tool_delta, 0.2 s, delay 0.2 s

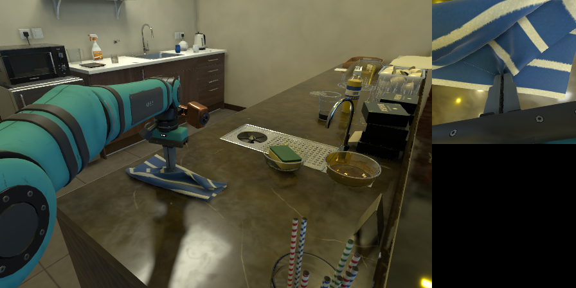R -142 408 703, 0 100 0, -94 0 33, 2. Camera 424, 0 44 90, 100 0 0

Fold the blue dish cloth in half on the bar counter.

R500500500500500500501
